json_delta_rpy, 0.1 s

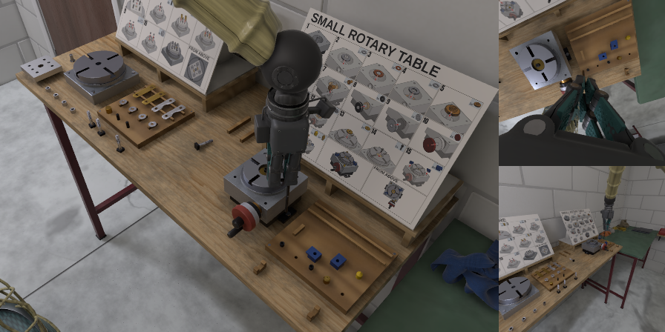R 638 -631 1066, 0 0 -100, -67 -75 0, 5. Base. Camera 181 -946 1650, 53 45 -71, 65 -76 0

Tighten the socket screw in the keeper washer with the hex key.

{"arm": {"position": {"x": 1.5, "y": 1.6, "z": 1.7}, "rotation": {"roll": 0.0, "pitch": 0.0, "yaw": 4.1}, "grip": 0.00}}
